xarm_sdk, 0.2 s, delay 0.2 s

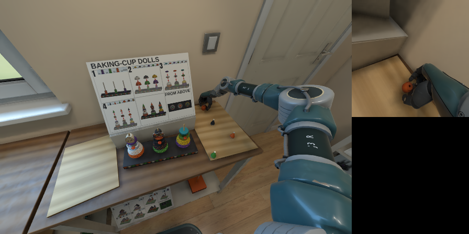R 684 -358 794, -2 5 -100, 91 42 0, 25, tips 15 19 124, 15 75 126, 6 43 74, -10 40 66, -21 39 60. Base. Head -14 43. Camera 134 -25 1279, 71 -18 -69, -25 -97 0
arm.set_servo_cartesian([683.9, -357.7, 794.0, 180.0, -3.1, 114.8])
arm.set_gripper_position(224)
arm.move_thumb(14.8, 18.7, 124.4)
arm.move_index(15.4, 74.8, 125.8)
arm.move_middle(5.9, 43.1, 73.8)
arm.move_ring(-9.6, 39.8, 66.0)
arm.move_little(-21.0, 39.5, 59.5)
base.move(0.0, 0.0, 0.0)
head.move(-14.4, 43.1)

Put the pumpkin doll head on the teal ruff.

arm.set_servo_cartesian([683.7, -357.7, 794.0, 180.0, -3.1, 114.7])
arm.set_gripper_position(119)
arm.move_thumb(15.0, 25.9, 124.4)
arm.move_index(15.5, 63.9, 125.9)
arm.move_middle(5.8, 43.1, 73.9)
arm.move_ring(-9.6, 39.6, 65.4)
arm.move_little(-20.8, 39.5, 59.7)
base.move(0.0, -0.2, 0.0)
